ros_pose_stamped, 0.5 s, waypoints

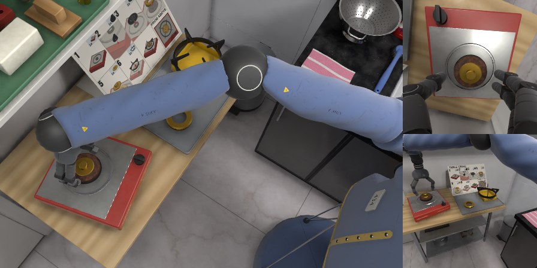R 955 165 149, 0 1 -100, -11 99 1, 103, tips 0 -64 177, 15 62 178, -15 62 178. Base. Camera 502 388 1262, 14 -38 -91, -90 -43 4
pose: {position: {x: 0.9546, y: 0.1653, z: 0.1485}, orientation: {x: 0.054, y: -0.999, z: -0.004, w: 0.000}}
gripper: {position: 0.1035}
thumb: {thumb_x: 0.0000, thumb_y: -0.0638, thumb_z: 0.1770}
index: {index_x: 0.0152, index_y: 0.0623, index_z: 0.1780}
middle: {middle_x: -0.0152, middle_y: 0.0620, middle_z: 0.1781}
base: {forward: 0.0000, left: 0.0000, turn_left: 0.000}

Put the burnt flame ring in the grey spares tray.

pose: {position: {x: 0.9553, y: 0.1691, z: 0.1015}, orientation: {x: 0.054, y: -0.999, z: -0.004, w: 0.001}}
gripper: {position: 0.1034}
thumb: {thumb_x: 0.0000, thumb_y: -0.0639, thumb_z: 0.1770}
index: {index_x: 0.0152, index_y: 0.0622, index_z: 0.1780}
middle: {middle_x: -0.0152, middle_y: 0.0624, middle_z: 0.1781}
base: {forward: -0.0002, left: -0.0002, turn_left: 0.000}
